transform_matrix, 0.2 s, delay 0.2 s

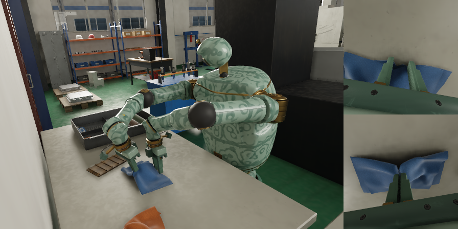R 577 -53 59, -28 -7 -96, 23 -97 0, 2. L 467 -50 14, -2 3 -100, -2 100 3, 30. Base. Camera 848 754 570, -48 -82 -32, -85 52 -7
right matrix: 0.932 0.229 -0.280 0.577 0.218 -0.973 -0.069 -0.053 -0.289 0.003 -0.957 0.059; gripper: 0.002
left matrix: -1.000 -0.016 -0.024 0.467 -0.017 1.000 0.026 -0.050 0.024 0.027 -0.999 0.014; gripper: 0.030
base: 0.000 0.000 0.000

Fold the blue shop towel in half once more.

right matrix: 0.932 0.229 -0.281 0.577 0.218 -0.973 -0.070 -0.053 -0.289 0.004 -0.957 0.058; gripper: 0.000
left matrix: -0.999 -0.016 -0.028 0.467 -0.017 0.999 0.038 -0.046 0.027 0.038 -0.999 0.012; gripper: 0.016
